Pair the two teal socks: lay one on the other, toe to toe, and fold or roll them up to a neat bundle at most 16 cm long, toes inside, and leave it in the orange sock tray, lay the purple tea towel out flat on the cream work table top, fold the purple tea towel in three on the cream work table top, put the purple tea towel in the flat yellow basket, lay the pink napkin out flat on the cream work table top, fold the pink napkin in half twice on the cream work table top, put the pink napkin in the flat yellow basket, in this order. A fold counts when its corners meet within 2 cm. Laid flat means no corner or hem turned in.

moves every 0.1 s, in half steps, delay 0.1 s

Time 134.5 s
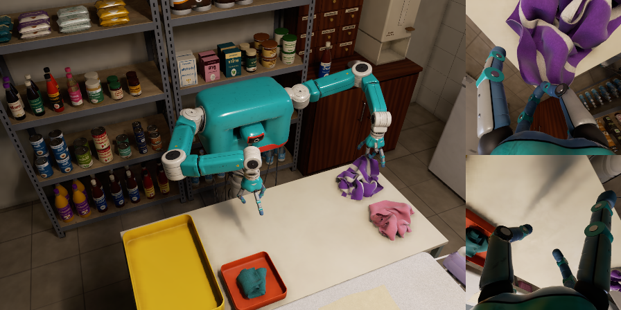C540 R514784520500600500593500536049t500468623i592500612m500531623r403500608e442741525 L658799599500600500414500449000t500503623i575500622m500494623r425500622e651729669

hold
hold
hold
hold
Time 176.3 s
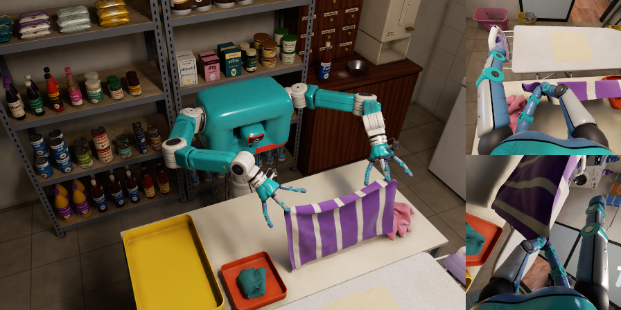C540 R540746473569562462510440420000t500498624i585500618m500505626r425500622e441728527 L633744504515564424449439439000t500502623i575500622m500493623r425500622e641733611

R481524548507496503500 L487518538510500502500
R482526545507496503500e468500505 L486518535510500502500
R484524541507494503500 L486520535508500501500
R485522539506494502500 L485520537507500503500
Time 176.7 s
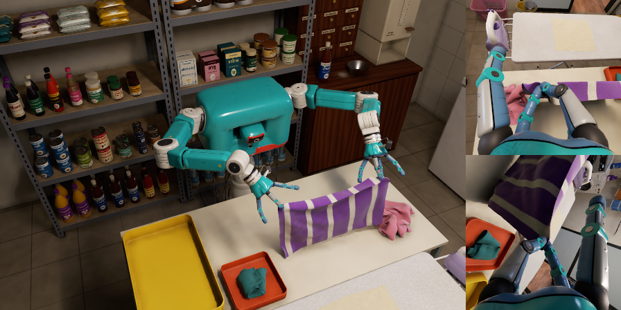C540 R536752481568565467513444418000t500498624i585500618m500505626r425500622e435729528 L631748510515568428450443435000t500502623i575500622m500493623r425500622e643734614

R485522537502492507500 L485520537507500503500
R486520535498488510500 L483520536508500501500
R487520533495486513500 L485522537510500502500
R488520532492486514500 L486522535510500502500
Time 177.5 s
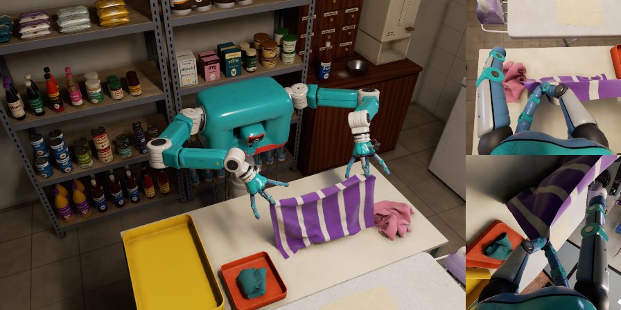C540 R530763496562574475538444426000t500498624i585500618m500505626r425500622e428730529 L624760527512578438452450428000t500502623i575500622m500493623r425500622e648735623

R490520526490486513500 L489522532512500503500
R490518524490484513500 L488524532512498503500e504494512
R499498502500500500500 L501492496498500499500e500500500
hold
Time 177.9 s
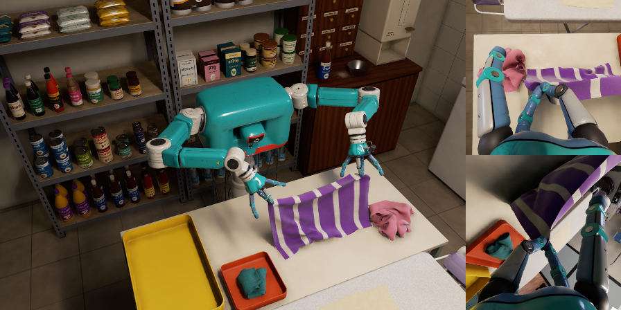C540 R530765498560576476542444429000t500498624i585500618m500505626r425500622e428730529 L623764532511582443453454425000t500502623i575500622m500493623r425500622e649735625

hold
hold
hold
hold
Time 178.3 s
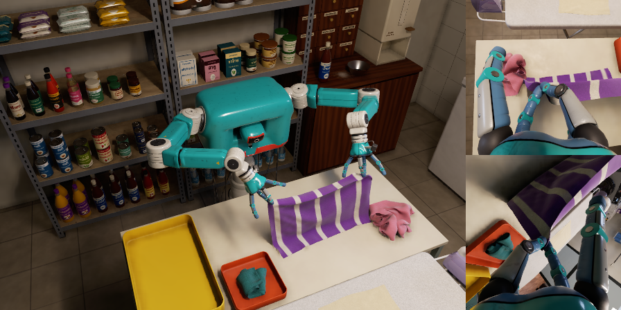C540 R530765498560576476543444429000t500498624i585500618m500505626r425500622e428730529 L624762529511580441452452426000t500502623i575500622m500493623r425500622e648736624

hold
hold
hold
hold
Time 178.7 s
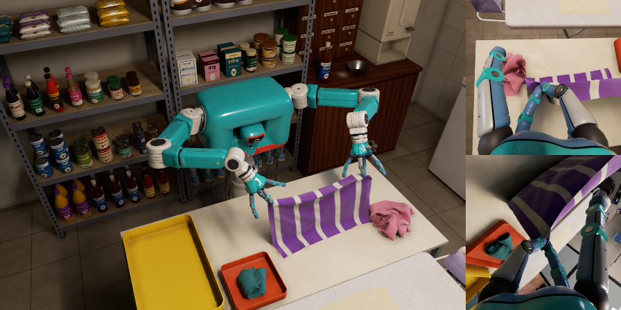C540 R530765498560576476543444429000t500498624i585500618m500505626r425500622e428730529 L624762529511580441452452426000t500502623i575500622m500493623r425500622e648736624

hold
hold
hold
hold
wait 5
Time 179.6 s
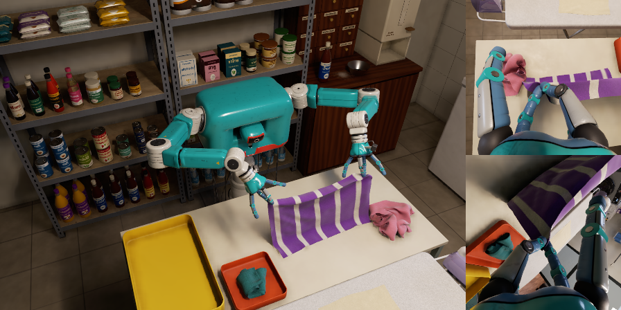C540 R530765498560576476543444429000t500498624i585500618m500505626r425500622e428730529 L624762529511580441452452426000t500502623i575500622m500493623r425500622e648736624

hold
hold
hold
hold
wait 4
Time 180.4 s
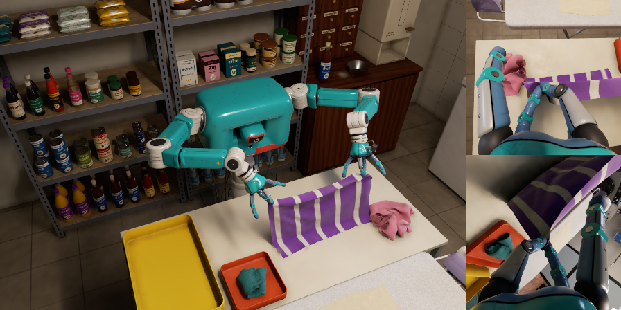C540 R530765498560576476543444429000t500498624i585500618m500505626r425500622e428730529 L624762529512580441452452426000t500502623i575500622m500493623r425500622e648736624

hold
hold
hold
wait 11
R498500506497498501500 L496502509502500501500
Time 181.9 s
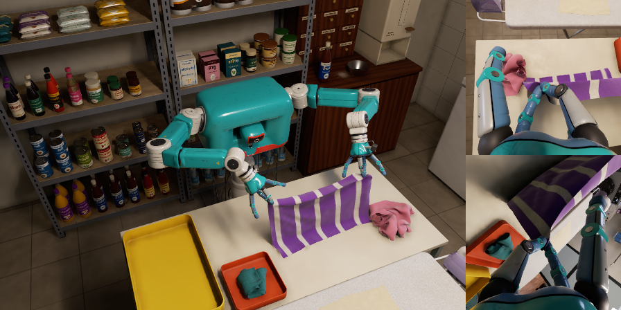C540 R530765498560576476543444429000t500498624i585500618m500505626r425500622e428730529 L624762529511580441452452426000t500502623i575500622m500493623r425500622e648736624

R496504509496496505500 L493508517504500501500
R495506513495494507500 L490514524506500502500
R496510516495492507500 L489520528508498501500
R493514519494490509500 L488524530510498502500
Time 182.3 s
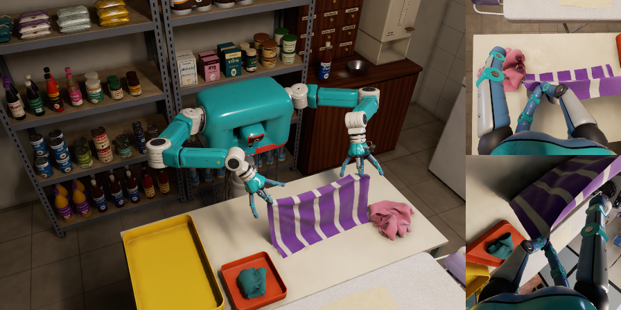C540 R529767500558578476548443433000t500498624i585500618m500505626r425500622e427730530 L622766534511582444453455424000t500502623i575500622m500493623r425500622e649736626

R492516520496490509500 L488524532510500502500
R491516522496492509500 L487522533510500502500
R491516522496492509500 L488524532510498502500
R489516523496492509500 L488524532509498504500
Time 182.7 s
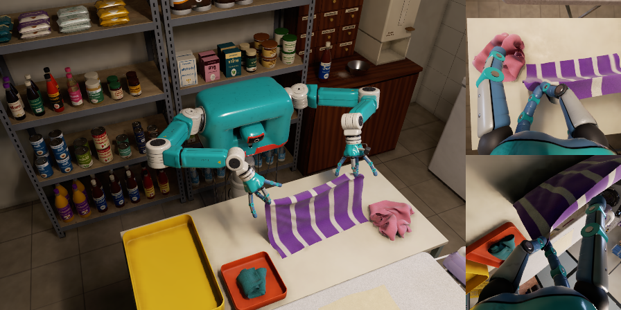C540 R528771504555581477555445437000t500498624i585500618m500505626r425500622e427730530 L620771540510586450454460421000t500502623i575500622m500493623r425500622e650737628

R488518525498492510500 L488522532509500504500
R489520528500494511500 L488520532510500502500
R488520530502494512500 L488522532510500502500
R488522530503494510500 L488522530510500502500
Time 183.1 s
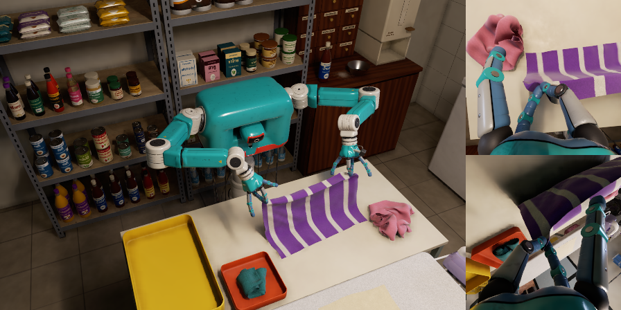C540 R525776510550584479562449441000t500498624i585500618m500505626r425500622e427730530 L617777546509590456455464418000t500502623i575500622m500493623r425500622e651738630

R489522532501494509500 L488522530510500502500
R490522531501494509500 L488522530510500502500
R490524531500494511500 L488524530508498501500
R488526532500494511500 L488524530508498501500
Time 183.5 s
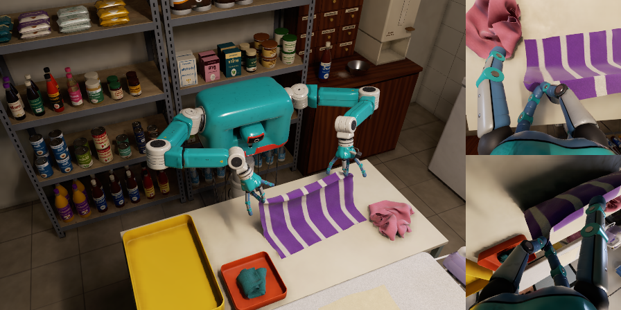C540 R523782516544588482568454443000t500498624i585500618m500505626r425500622e427731529 L615783553507593463456470416000t500502623i575500622m500493623r425500622e651739632

R488524532501494509500e502498501 L488524530509500504500
R488524532501494509500 L488524530509500504500
R487524533500494511500 L488524530508500501500
R487526533500492511500 L488522530508500501500
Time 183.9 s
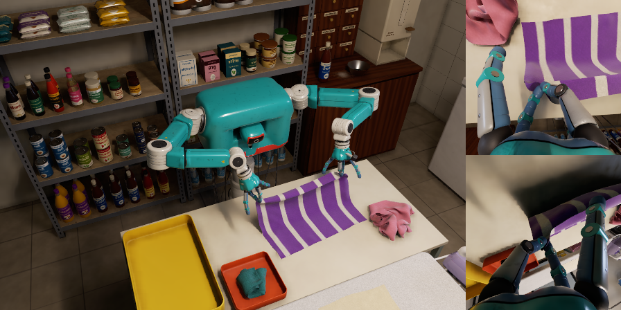C540 R520789524538591484574460447000t500498624i585500618m500505626r425500622e428732529 L612790560506595470457475413000t500502623i575500622m500493623r425500622e652742634

R488526532503492510500 L488522530510500502500e503498508
R489524532503494510500 L488522530510498502500
R491522533501494509500 L488522530508500501500
R489524532501494509500 L488524530508500501500
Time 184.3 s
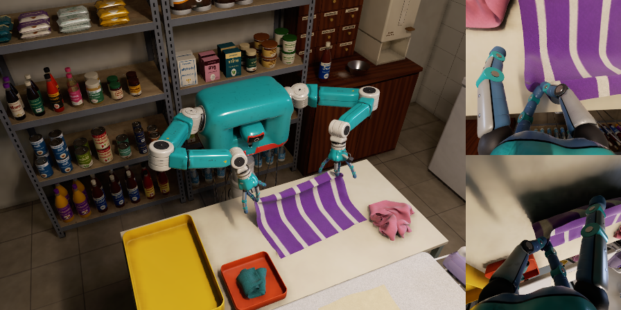C540 R517795530532594487580466450000t500498624i585500618m500505626r425500622e429733528 L609795566505597476457480412000t500502623i575500622m500493623r425500622e653742635

R488524532501496509500 L488524530510500502500
R488524532502496507500 L488524530510500502500
R488524530502494507500 L488524530507500503500
R488526530502494507500 L488526530507498503500
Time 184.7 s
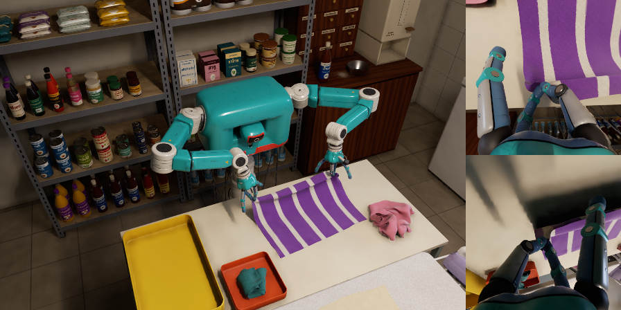C540 R515800536528595489583471452000t500498624i585500618m500505626r425500622e431734528 L607801572504598482458485411000t500502623i575500622m500493623r425500622e653744635

R490524531502496507500 L488526530508498501500
R488524530503496508500 L488524530508500501500
R488526530503496508500 L489522528510500502500
R488526532502494507500 L488522530510500502500
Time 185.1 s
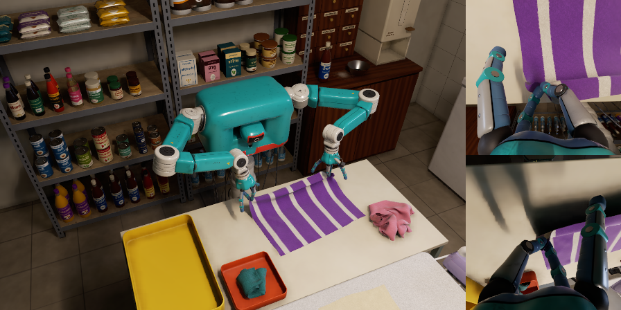C540 R513807542523597492586476455000t500498624i585500618m500505626r425500622e433737527 L605807578502599488459490410000t500502623i575500622m500493623r425500622e653746637

R486524531502494507500 L488524530508500501500
R488524532502496507500 L488526530508500501500
R490526531502496507500 L486524531508498501500
R489524528502494507500 L486524529508498501500
